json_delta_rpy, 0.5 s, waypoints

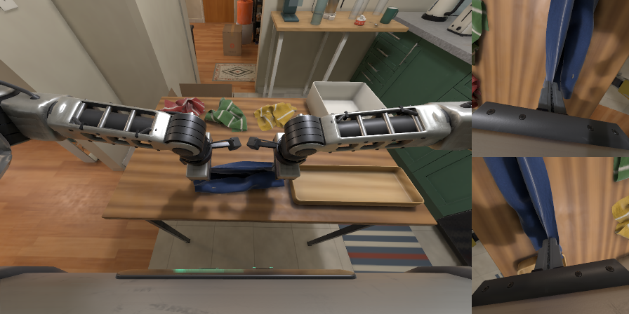R 370 -123 927, 28 -1 -96, 96 -2 28, 2. L 363 86 936, 28 0 -96, -96 1 -28, 2. Base. Head 0 54. Camera 113 0 1338, 58 0 -81, 0 -100 0

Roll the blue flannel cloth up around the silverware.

{"right": {"position": {"x": -29.2, "y": 2.2, "z": -5.3}, "rotation": {"roll": -0.3, "pitch": -5.6, "yaw": 0.0}, "grip": 0.05}, "left": {"position": {"x": -32.9, "y": 2.5, "z": -6.3}, "rotation": {"roll": 0.2, "pitch": -5.8, "yaw": 0.0}, "grip": 0.04}}
